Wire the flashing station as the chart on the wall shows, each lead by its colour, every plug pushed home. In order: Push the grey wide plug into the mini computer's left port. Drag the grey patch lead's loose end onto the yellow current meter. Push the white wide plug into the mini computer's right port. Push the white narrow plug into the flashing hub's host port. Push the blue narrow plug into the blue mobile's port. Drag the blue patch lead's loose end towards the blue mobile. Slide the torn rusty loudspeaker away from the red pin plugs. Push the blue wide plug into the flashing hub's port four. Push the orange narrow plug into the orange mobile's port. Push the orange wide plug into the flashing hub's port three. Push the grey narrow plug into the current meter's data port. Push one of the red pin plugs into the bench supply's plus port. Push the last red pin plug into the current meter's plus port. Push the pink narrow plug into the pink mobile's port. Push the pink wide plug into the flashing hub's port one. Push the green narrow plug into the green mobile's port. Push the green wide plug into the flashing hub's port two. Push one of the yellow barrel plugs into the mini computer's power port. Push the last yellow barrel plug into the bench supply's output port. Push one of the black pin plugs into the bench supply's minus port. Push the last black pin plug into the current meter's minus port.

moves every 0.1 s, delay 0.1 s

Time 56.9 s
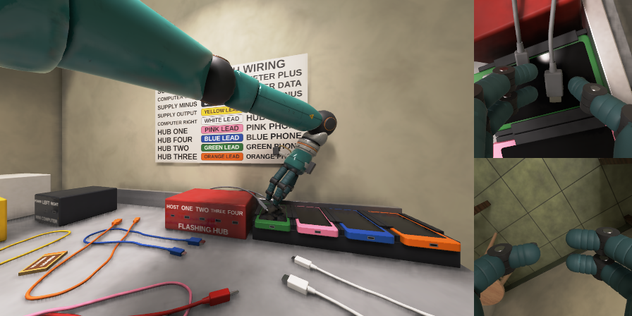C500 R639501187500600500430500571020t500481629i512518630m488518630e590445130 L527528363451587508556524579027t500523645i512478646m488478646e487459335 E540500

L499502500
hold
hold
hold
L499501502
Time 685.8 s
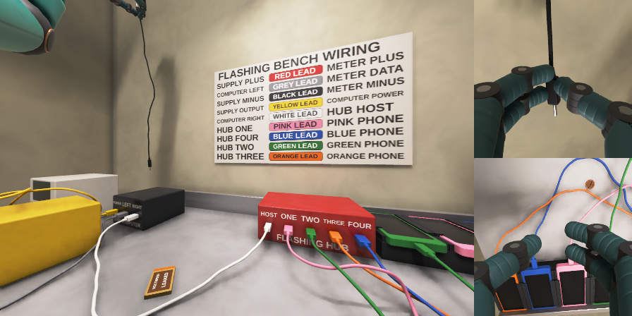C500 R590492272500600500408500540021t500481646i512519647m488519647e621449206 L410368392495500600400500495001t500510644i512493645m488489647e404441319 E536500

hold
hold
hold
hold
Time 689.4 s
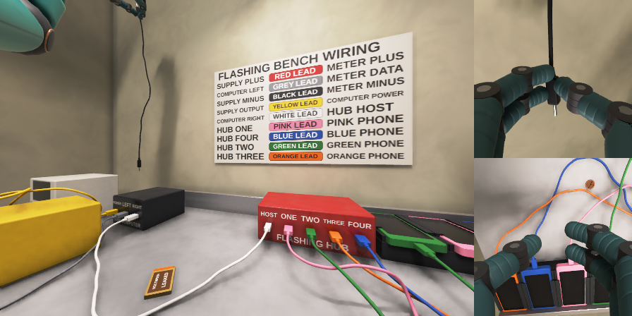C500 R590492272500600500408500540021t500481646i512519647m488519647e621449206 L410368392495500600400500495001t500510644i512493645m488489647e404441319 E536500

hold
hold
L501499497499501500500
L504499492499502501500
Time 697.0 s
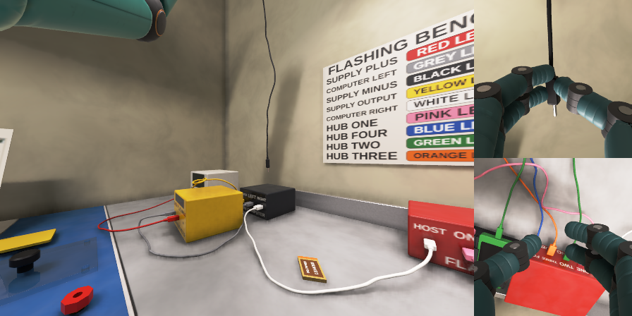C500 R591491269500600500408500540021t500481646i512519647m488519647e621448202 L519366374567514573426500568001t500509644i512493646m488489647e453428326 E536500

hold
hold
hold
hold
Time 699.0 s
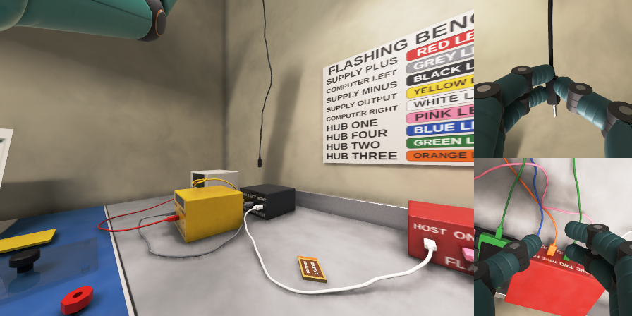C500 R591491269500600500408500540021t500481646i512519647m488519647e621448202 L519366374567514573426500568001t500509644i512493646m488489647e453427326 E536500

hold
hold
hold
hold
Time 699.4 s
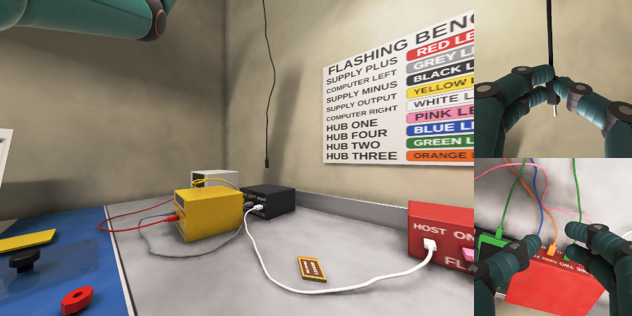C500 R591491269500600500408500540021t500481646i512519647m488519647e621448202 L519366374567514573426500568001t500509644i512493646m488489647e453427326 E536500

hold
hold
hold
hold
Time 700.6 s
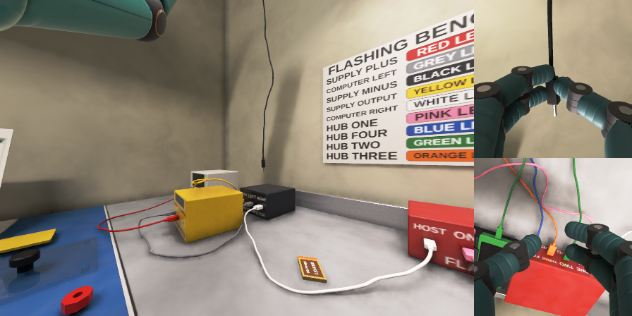C500 R591491269500600500408500540021t500481646i512519647m488519647e621448202 L519366374567514573426500568001t500509644i512493646m488489647e453427326 E536500

hold
hold
hold
L499500497
L499501492500501500500
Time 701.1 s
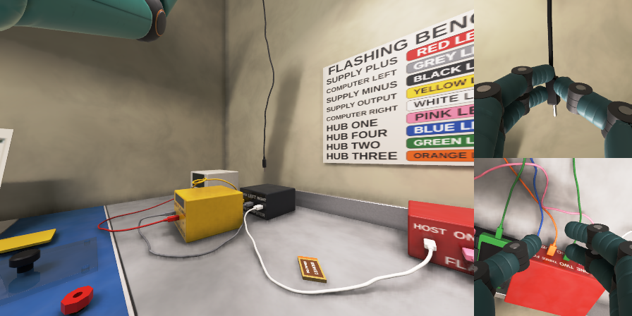C500 R591491269500600500408500540021t500481646i512519647m488519647e621448202 L519366374567514573426500568001t500509644i512493646m488489647e453427326 E536500

L498501486499502501500
L497501482499502501500
L497501479499502501500
L497503479498503502500
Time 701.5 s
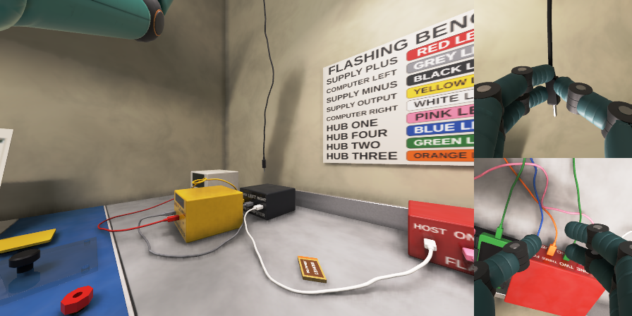C500 R591491269500600500408500540021t500481646i512519647m488519647e621448202 L518366368568515571428500569001t500509644i512493646m488489647e452428326 E536500

L496502478498503502500
L495502477499503501500
L495503477499503501500
L496504477498503502500
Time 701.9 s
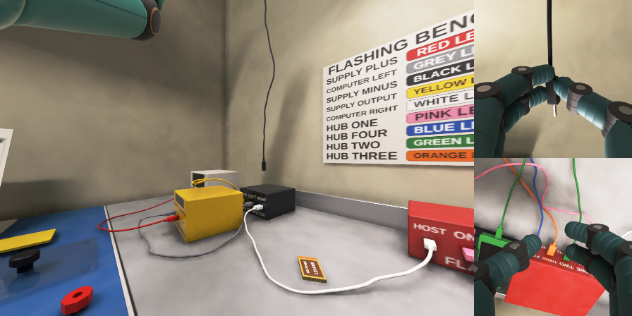C500 R591491269500600500408500540021t500481646i512519647m488519647e621448202 L516367358571518568431500572001t500509644i512493646m488489647e450427326 E536500

L497502477498503502500
L498501477499503501500
L497501477499503501500
L496501478498503501500
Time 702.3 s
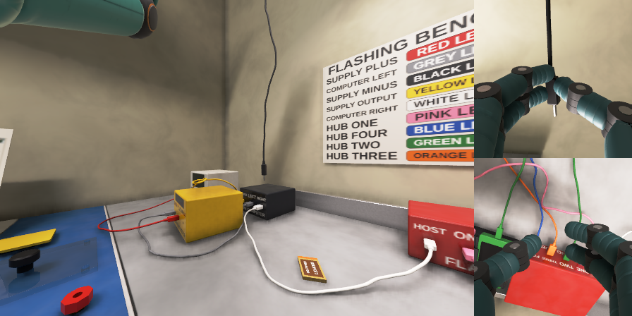C500 R591491269500600500408500540021t500481646i512519647m488519647e621448202 L515369348573521565434500575001t500509644i512493646m488489647e449426325 E536500

L495504479498502502500
L494508479499502502500t500487494m500516493e491499499
L493510481499502502500e484500499
L492510483499502502500e482499498
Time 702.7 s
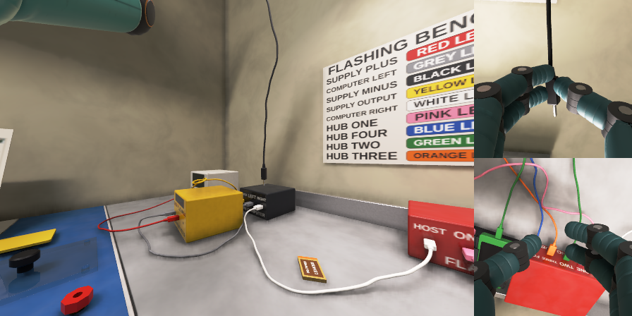C500 R591491269500600500408500540021t500481646i512519647m488519647e621448202 L513371338575524562437500577001t500509644i512493646m488489647e447425325 E536500

L492510482499502502500e482499497
L493510481498503502500e482498496
L493509481e483498496
L492509480499502501500e487498496
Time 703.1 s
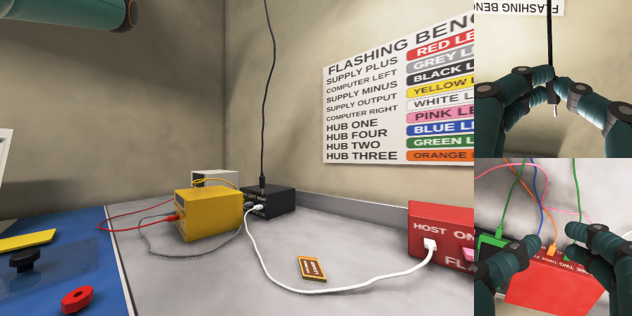C500 R591491269500600500408500540021t500481646i512519647m488519647e621448202 L509375330576527559439499579001t500509644i512493646m488489647e439425323 E536500

L493510480498503502500e488498496
L494510481498503502500e487497495
L494509480499502502500e489497496
L494510480499502502500
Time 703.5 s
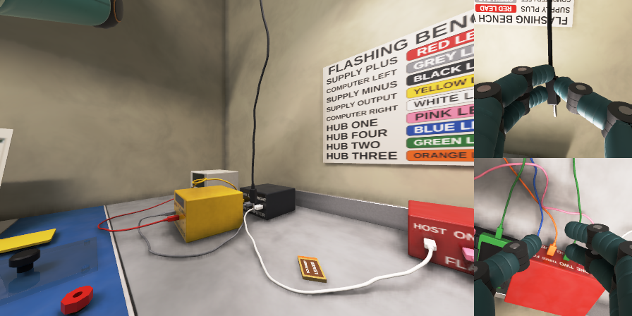C500 R591491269500600500408500540021t500481646i512519647m488519647e621448202 L506379322578529556442500581001t500509644i512493646m488489647e433424322 E536500

L493509480498502502500
L493509481498502502500
L493509481499502502500
L494509483499502502500e491499496
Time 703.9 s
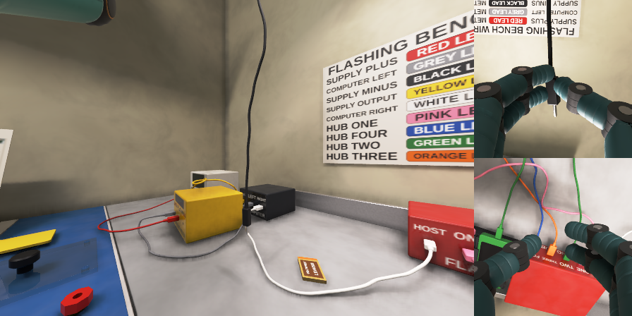C500 R591492269500600500409500540021t500481646i512519647m488519647e621448202 L503384313578532553444500583001t500509644i512493646m488489647e431423321 E536500

L496507487499502501500e489499495
L497504491e492499496
hold
hold
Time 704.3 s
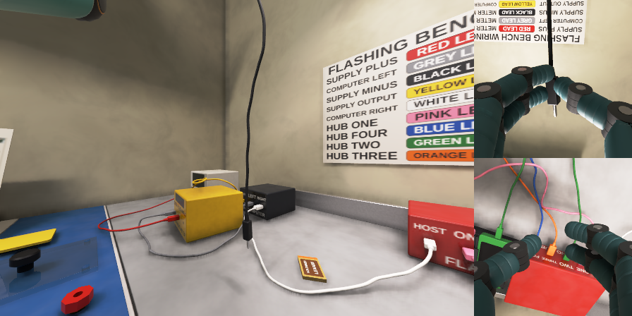C500 R591491269500600500408500540021t500481646i512519647m488519647e621448202 L501387307579534551446500584001t500509644i512493646m488489647e428422319 E536500

hold
hold
hold
hold
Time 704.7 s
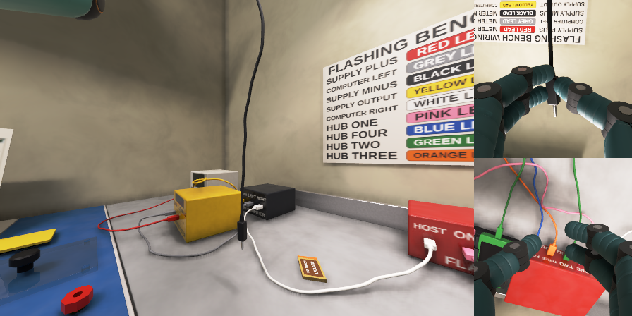C500 R591491269500600500408500540021t500481646i512519647m488519647e621448202 L501387307579534551446500584001t500509644i512493646m488489647e427422319 E536500

hold
hold
hold
hold
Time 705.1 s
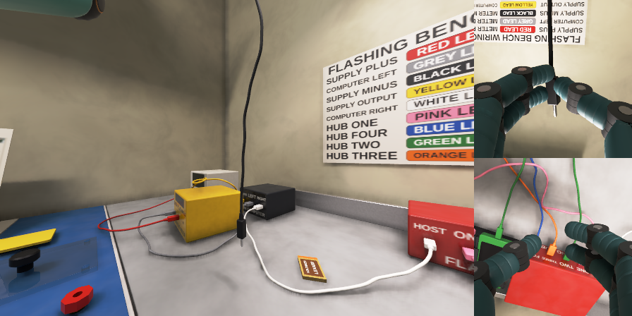C500 R591491269500600500408500540021t500481646i512519647m488519647e621448202 L501387307579534551446500584001t500509644i512493646m488489647e427422319 E536500

hold
hold
hold
hold
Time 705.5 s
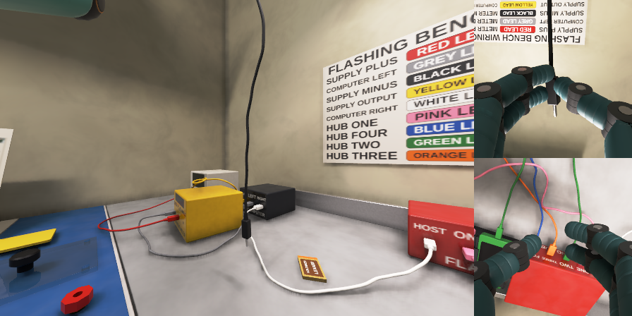C500 R591491269500600500408500540021t500481646i512519647m488519647e621448202 L501387307579534551446500584001t500509644i512493646m488489647e427422319 E536500

hold
hold
hold
hold
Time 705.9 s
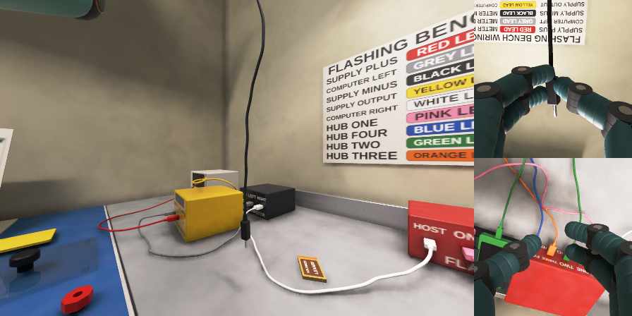C500 R591491269500600500408500540021t500481646i512519647m488519647e621448202 L501387307579534551446500584001t500509644i512493646m488489647e427422319 E536500

hold
L499506500499500501500
L499513500499500502500
L498522500498500502500
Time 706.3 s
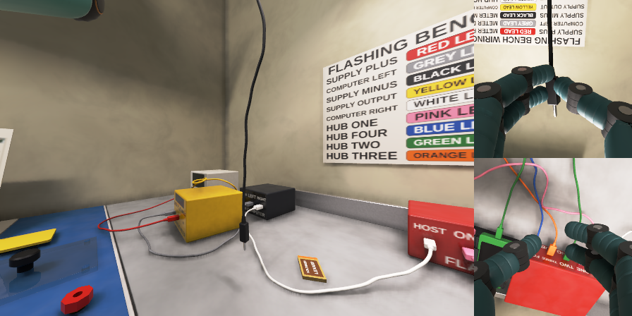C500 R591491269500600500408500540021t500481646i512519647m488519647e621448202 L501389307579535551446500584001t500509644i512493646m488489647e427423319 E536500

L497530500498500503500
L493533503497499505500
L489532506496498505500
L483530508496497505500
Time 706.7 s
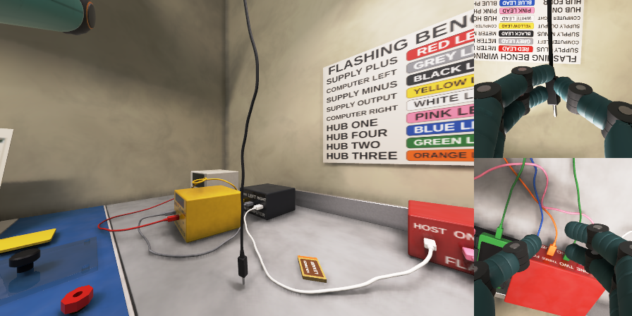C500 R591491269500600500408500540021t500481646i512519647m488519647e621448202 L499401308576541550445500583001t500509644i512493646m488489647e421428320 E536500

L479527510497497505500
L476527511497496505500
L475528513496496505500
L476528514496496505500
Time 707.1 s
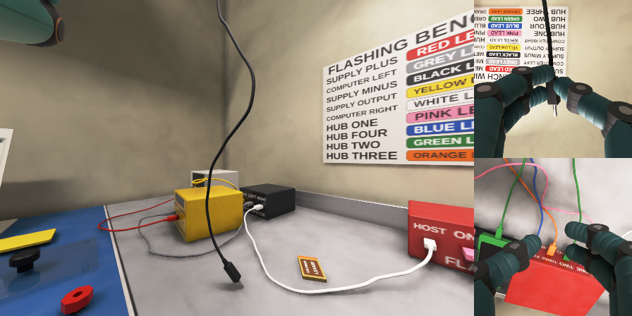C500 R591491269500600500408500540021t500481646i512519647m488519647e621448202 L489414312570549552440500580001t500509644i512493646m488489647e409436318 E536500

L477528515496496505500
L476527515496496504500
L474527515497496504500
L475528514497495505500e469513462
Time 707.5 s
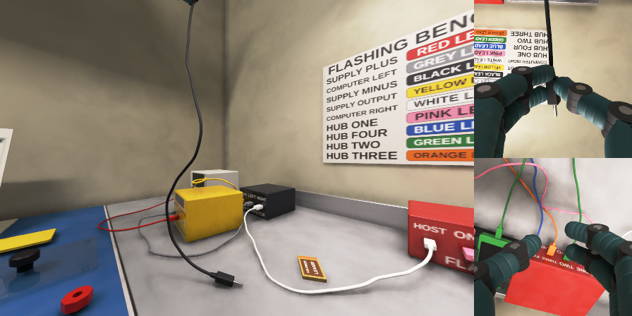C500 R591491269500600500408500540021t500481646i512519647m488519647e621448202 L479427319563556553435500576001t500509644i512493646m488489647e390444305 E536500

L477530513496496505500e477514468
L479530513496496504500e480514469
L479529513496496504500e484513471
L478529513496497504500e486512473
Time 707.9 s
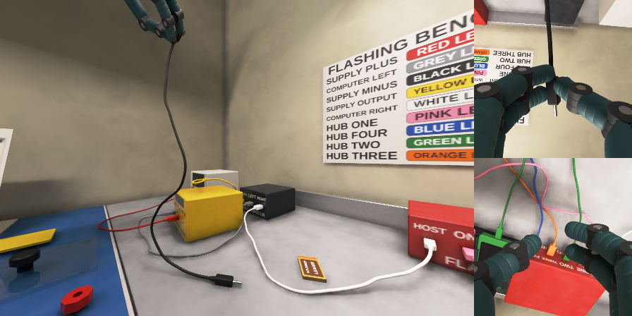C500 R591491269500600500408500540021t500481646i512519647m488519647e621448202 L468440325556563554431500572001t500509644i512493646m488489647e379450289 E536500

L478529515496497504500e489512475
L478528515497496504500e491510477
L479528514497496504500e493511481
L478527513497496503500e494515488
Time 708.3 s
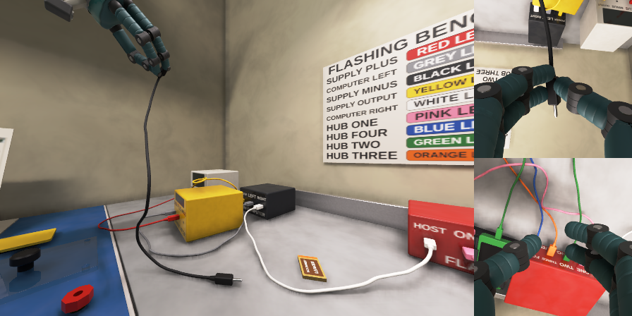C500 R591491269500600500408500540021t500481646i512519647m488519647e621448202 L458454332549569553427500568001t500509644i512493646m488489647e373456275 E536500

L477529513496496504500e495517490
L477527513496497504500e496511487
L477527513496497504500e497514493
L479528516496496504500e499520504
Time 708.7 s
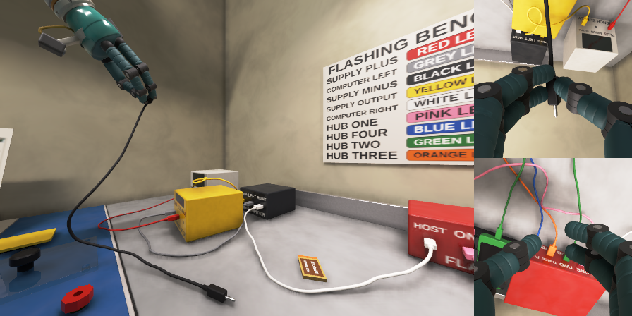C500 R591491269500600500408500540021t500481646i512519647m488519647e621448202 L448465337544574551424500565001t500509644i512493646m488489647e371461271 E536500

L482531519495496504500e502525513
L484532520495497504500e504526516
L485530520495497504500e503518512
L486530519495497505500e502507507
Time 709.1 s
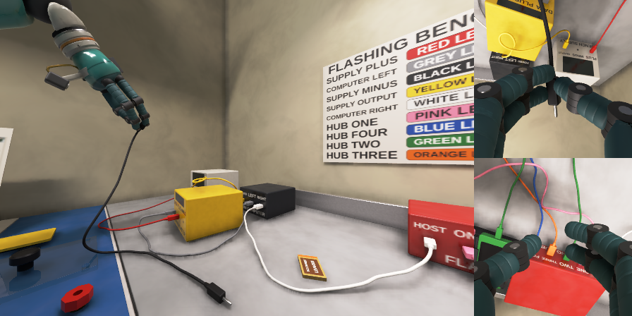C500 R591490269500600500409500540021t500481646i512519647m488519647e621448202 L441478345537580547421500561001t500509644i512493645m488489647e372471275 E536500

L487531518495497505500e501499503
L487531519494497504500e500496502
L487529519495497504500e501494504
L487529519495498505500e501494506
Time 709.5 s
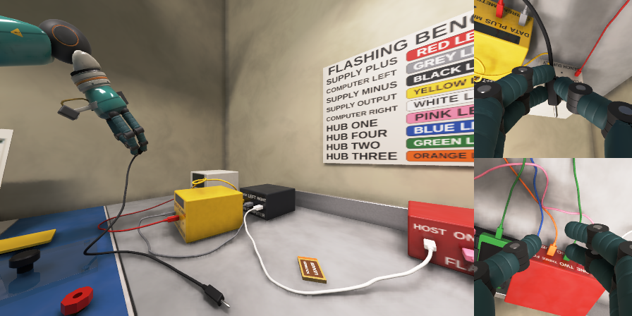C500 R591492269500600500408500540021t500481646i512519647m488519647e621448202 L434493353530586541418501558001t500509644i512493645m488489647e372473277 E536500

L488530520495498504500e503492510
L493529522494499505500e505489517
L502528522494502505500e508486524
L510526523494504506500e512483531
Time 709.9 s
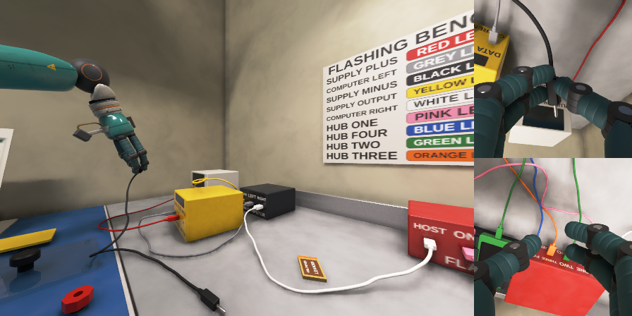C500 R591491269500600500408500540021t500481646i512519647m488519647e621448203 L431506362523591534418500557001t500509644i512493646m488489647e373469282 E536500

L514525523493505506500
L516525524493505506500
L516527524493505506500
L515525523494505505500t500487494i500503499m500517492
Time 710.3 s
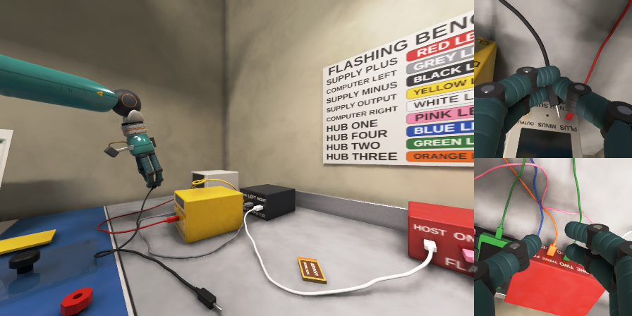C500 R591492269500600500408500540021t500481646i512519647m488519647e621448202 L437520374516597520423499564000t500508644i512499643m488489647e384458301 E536500

L513522520495505505500i500501500
L510517514496504504500
L507512509497503502500
L503507504
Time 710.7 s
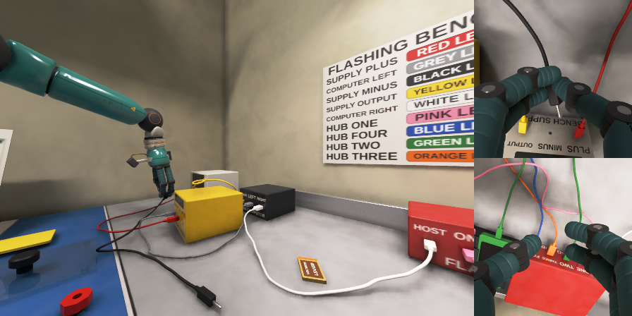C500 R591492269500600500408500540021t500481646i512519647m488519647e621448202 L442527380512598513427500568000t500508644i512499643m488489647e393452311 E536500

hold
hold
hold
Li500501500m500518492
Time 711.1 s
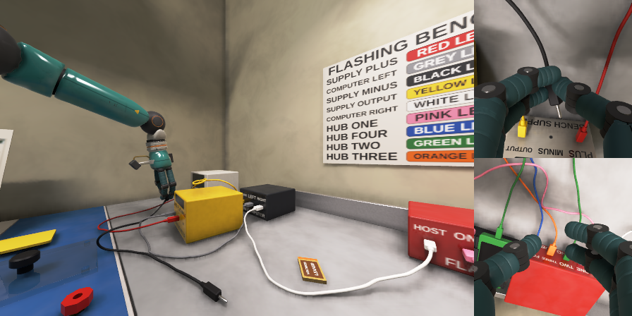C500 R591492269500600500408500540021t500481646i512519647m488519647e621448202 L442528380512599513427500569000t500508644i512499643m488489647e395452313 E536500

hold
L500503500499499501500
L501508500497498503500
L502513500496497504500t500487493i500499500m500518491
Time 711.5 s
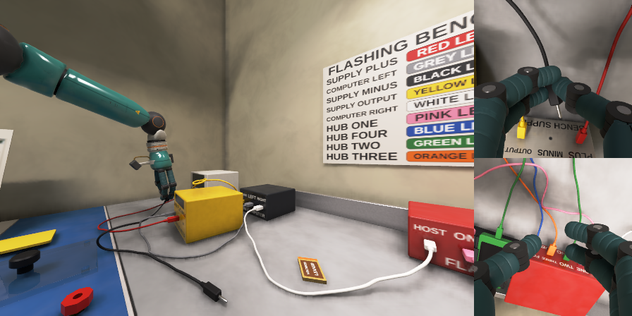C500 R591492269500600500408500540021t500481646i512519647m488519647e621448202 L442529380510599512427500568000t500508644i512499643m488489647e395451313 E536500

L503516500495497505500e514501513
L503515499494497505500e515503513
L503513500495498504500
L503509501497499502500
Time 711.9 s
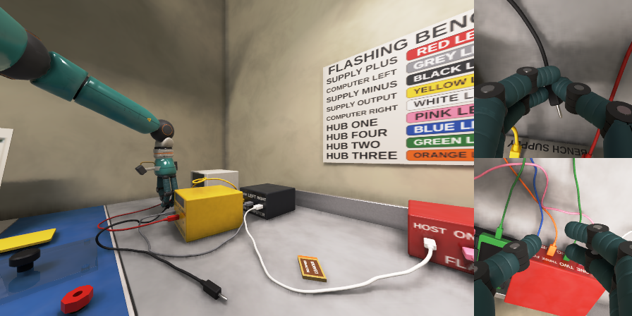C500 R591491269500600500408500540021t500481646i512519647m488519647e621448202 L443535380503600504424500565000t500508644i512498643m488489647e401451319 E536500

L501509500498499502500
L500508499498499502500
L500506499
L500504499499499501500
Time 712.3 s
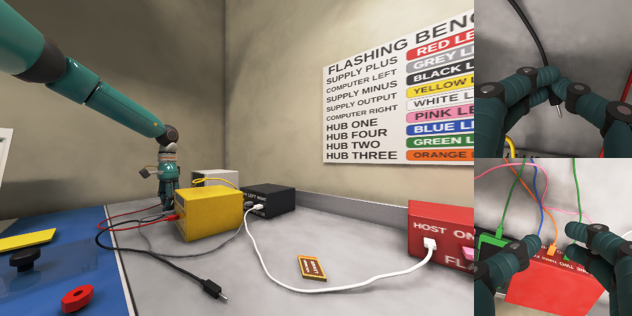C500 R591491269500600500409500540021t500481646i512519647m488519647e621448203 L444539380500600500423500564000t500508644i512498643m488489647e406451322 E536500

hold
Lt500491496i500495503m500515493
Lt500490495i500496502m500517492
Lt500490496i500496503m500516493
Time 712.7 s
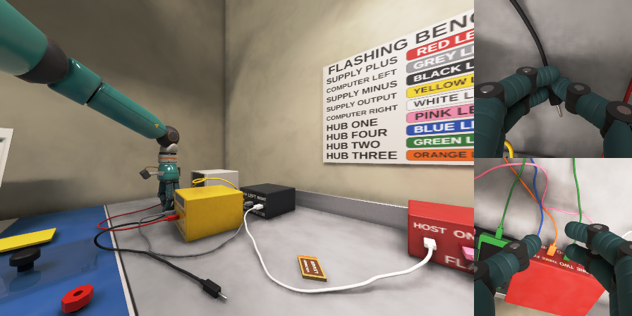C500 R591491269500600500409500540021t500481646i512519647m488519647e621448203 L444539380499600500422500563000t500508644i512497644m488489647e406451323 E536500

Lt500489495i500498502
Lt500491496i500498502m500515493
Lt500489495i500499501m500516493
Lt500488494i500500501m500518492
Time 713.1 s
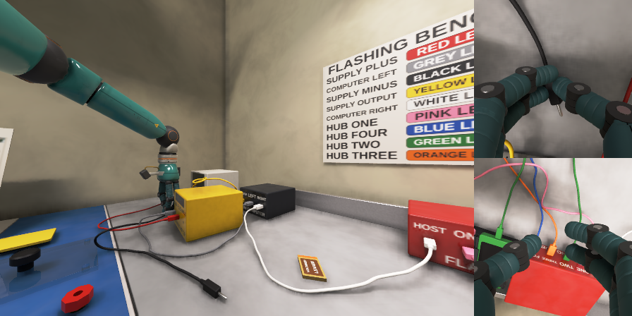C500 R591491269500600500408500540021t500481646i512519647m488519647e621448203 L444539380499600500423500563000t500508644i512496645m488489647e406451323 E536500

Lt500486493i500501500m500519491
Lt500487494m500517492
Lt500494498m500508497
Lt500501500i500499500m500499500
Lt500502500i500498500m500498500
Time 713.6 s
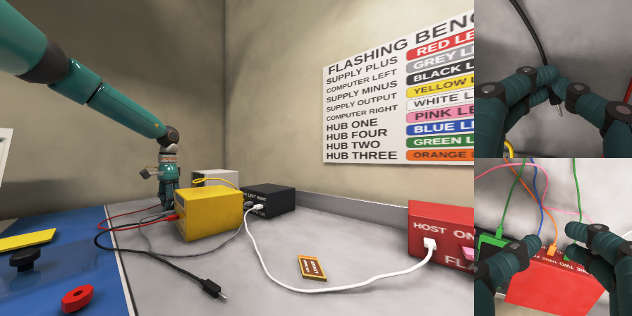C500 R591491269500600500408500540021t500481646i512519647m488519647e621448203 L444539380499600500423500563000t500508644i512497645m488489647e406451322 E536500

Lt500503499i500496500m500497499
Lt500503500i500494501m500497500
Lt500508500i500488501m500494499
Lt500507501i500486502m500495500
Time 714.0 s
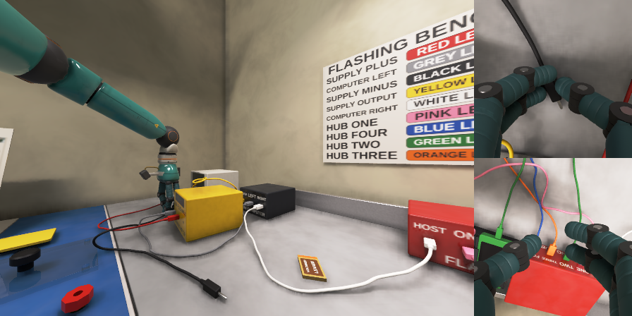C500 R591491269500600500408500540021t500481646i512519647m488519647e621448203 L444539380499600500422500563004t500511644i512494645m488486647e406451322 E536500

Lt500506501i500485502m500497500
Li500488502
Li500491501
Lt500501500i500493501
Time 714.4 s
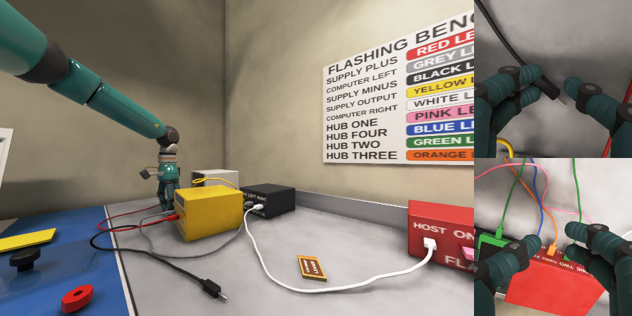C500 R591491269500600500408500540021t500481646i512519647m488519647e621448203 L444539380499600500423500563021t500519645i512480646m488481647e406451322 E536500

hold
Li500498501
hold
Li500501500
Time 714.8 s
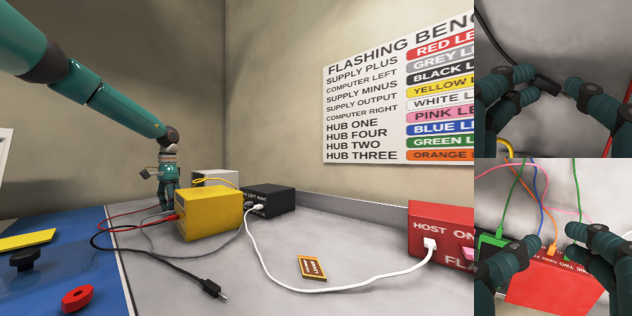C500 R591491269500600500408500540021t500481646i512519647m488519647e621448203 L444539380499600500423500563023t500519645i512476647m488481647e406451322 E536500

Li500502500m500501499
Li500502500
Li500503500
Li500503500
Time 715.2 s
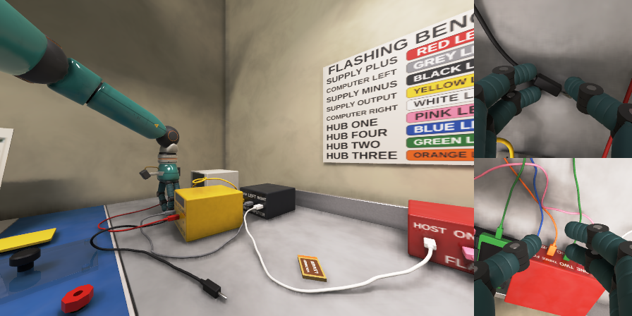C500 R591491269500600500408500540021t500481646i512519647m488519647e621448203 L444539380499600500423500563022t500519645i512478647m488482646e406451322 E536500

hold
Li500502500
Li500502500
Lm500500501
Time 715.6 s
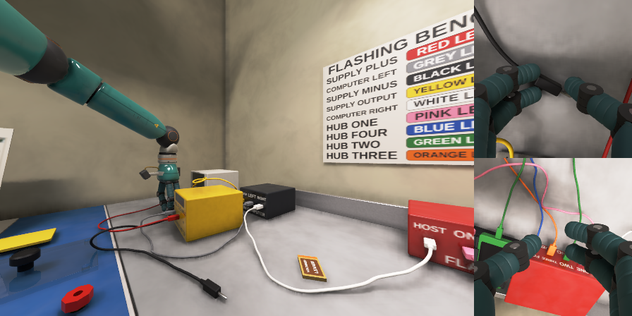C500 R591491269500600500408500540021t500481646i512519647m488519647e621448203 L444539380499600500423500563021t500519645i512481647m488482646e406451322 E536500

hold
hold
hold
Lm500499500
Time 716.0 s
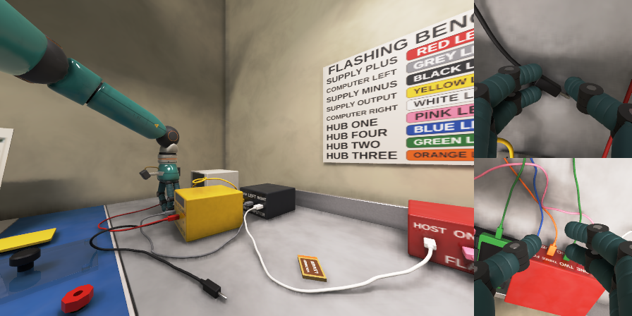C500 R591491269500600500408500540021t500481646i512519647m488519647e621448203 L444539380499600500423500563020t500519645i512482647m488482647e406451322 E536500

hold
L500498500
L500494500i500499500
L500491500500499500500
